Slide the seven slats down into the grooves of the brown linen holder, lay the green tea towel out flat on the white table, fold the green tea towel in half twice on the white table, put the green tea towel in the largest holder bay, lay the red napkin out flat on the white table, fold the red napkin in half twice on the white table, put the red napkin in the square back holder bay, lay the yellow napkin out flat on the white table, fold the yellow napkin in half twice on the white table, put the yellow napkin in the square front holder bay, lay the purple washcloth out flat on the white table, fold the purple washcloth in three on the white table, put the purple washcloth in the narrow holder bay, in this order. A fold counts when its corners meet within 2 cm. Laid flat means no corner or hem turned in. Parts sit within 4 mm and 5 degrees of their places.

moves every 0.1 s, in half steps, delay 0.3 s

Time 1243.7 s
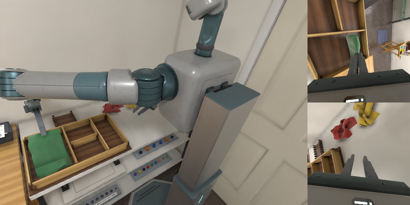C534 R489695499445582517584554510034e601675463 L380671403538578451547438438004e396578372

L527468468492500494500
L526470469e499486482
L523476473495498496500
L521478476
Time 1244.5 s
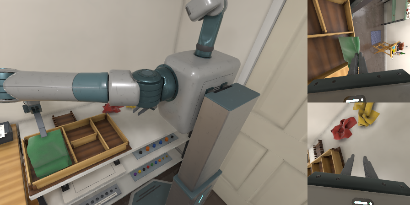C534 R489695499445582517584554510034e600675464 L388662392542573446544431442004e397573362

L520480477497500498500
L520480477497500498500
L519482479
L517482481
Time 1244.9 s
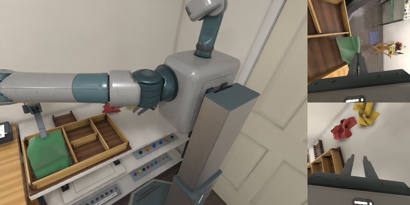C534 R489695499445582517584554510034e600675464 L391659389542572445543430443004e397572357

L515486484498500499500
L513488487
hold
hold
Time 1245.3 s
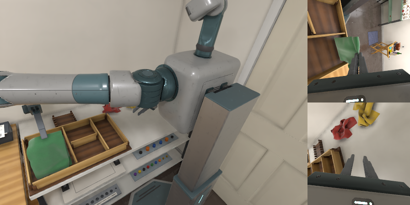C534 R489695499445582517584554510034e600675464 L394656385543571444543429444004e398571353

hold
hold
hold
hold
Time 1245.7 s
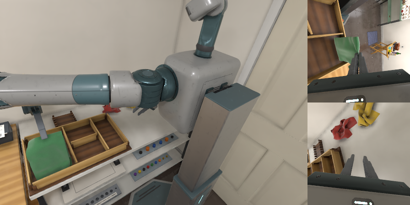C534 R489695499445582517584554510034e600675464 L395655384543570444543429444004e398571351

hold
hold
hold
hold
